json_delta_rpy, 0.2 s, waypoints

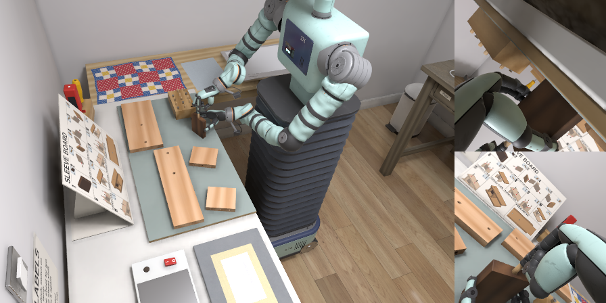R 411 -77 986, 34 8 -94, 94 -3 34, 0, tips 18 37 67, 14 41 105, 5 37 63. L 411 -81 918, 92 38 -8, -38 92 1, 64, tips 13 2 104, 17 -74 106, 3 -74 105. Base. Camera 746 980 1867, -29 -65 -70, -93 36 5

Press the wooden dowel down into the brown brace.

{"right": {"position": {"x": 0.2, "y": -0.6, "z": -9.3}, "rotation": {"roll": -0.3, "pitch": 0.5, "yaw": 0.0}, "thumb": {"thumb_x": -0.2, "thumb_y": 0.8, "thumb_z": 0.2}, "index": {"index_x": 0.0, "index_y": -1.1, "index_z": -0.2}, "middle": {"middle_x": 0.0, "middle_y": 0.0, "middle_z": -0.1}}, "left": {"position": {"x": 0.6, "y": -0.2, "z": -0.6}, "rotation": {"roll": 0.2, "pitch": 0.1, "yaw": 0.0}, "grip": 0.61, "thumb": {"thumb_x": 2.3, "thumb_y": -39.2, "thumb_z": -4.1}, "index": {"index_x": -0.1, "index_y": 25.8, "index_z": -4.0}, "middle": {"middle_x": 0.4, "middle_y": 13.2, "middle_z": -2.1}}, "base": {"forward": 0.1, "left": 0.0, "turn_left": 0.0}}
